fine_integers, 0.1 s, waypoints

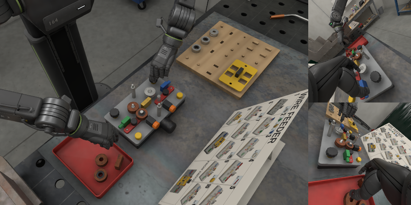R 553 -198 84, 0 0 -100, 64 77 0, 31, tips 12 10 104, 13 69 105, 5 37 62, -8 34 55, -18 33 50. L 498 86 111, 1 0 -100, -17 99 0, 30, tips 12 -10 104, 12 -69 105, 5 -37 62, -9 -34 55, -18 -33 50. Base. Camera 905 -339 778, -41 40 -82, 70 71 0
55313,-19795,8380,10756,29506,2,3059,1239,967,10434,1290,6908,10536,531,3663,6219,-824,3377,5533,-1758,3318,4998,49801,8595,11111,-2603,31237,-8,3026,1204,-998,10429,1239,-6887,10541,513,-3681,6198,-863,-3402,5495,-1809,-3288,5001,0,0,0

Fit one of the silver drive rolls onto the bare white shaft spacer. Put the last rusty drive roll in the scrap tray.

54163,-15650,10237,7542,30493,1,2991,1254,1024,10434,1295,6847,10538,532,3661,6193,-832,3366,5435,-1781,3320,4973,48875,15472,10749,-5123,30997,-78,3057,1187,-995,10431,1245,-6884,10541,515,-3687,6180,-867,-3404,5465,-1754,-3299,4919,-13,16,1
